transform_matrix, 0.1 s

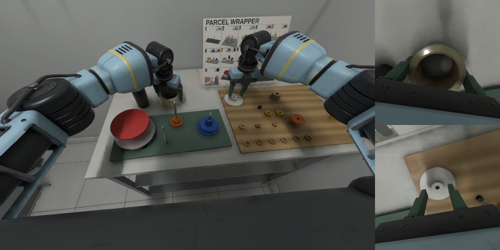R 651 -272 50, 0 0 -100, 1 -100 0, 46. L 676 41 31, 15 -5 -99, -34 -94 0, 101. Base. Head -5 54. Camera 205 -6 443, 58 -5 -81, -8 -100 0
right matrix: 1.000 0.007 -0.002 0.651 0.007 -1.000 -0.003 -0.272 -0.002 0.003 -1.000 0.050; gripper: 0.046
left matrix: 0.928 -0.340 0.151 0.676 -0.335 -0.941 -0.054 0.041 0.161 0.000 -0.987 0.031; gripper: 0.101
base: 0.000 0.000 0.000
head: -0.080 0.949

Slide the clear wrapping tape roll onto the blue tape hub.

right matrix: 1.000 0.007 -0.001 0.651 0.007 -1.000 -0.003 -0.272 -0.001 0.003 -1.000 0.050
left matrix: 0.928 -0.340 0.152 0.676 -0.335 -0.940 -0.055 0.040 0.162 0.000 -0.987 0.062; gripper: 0.092
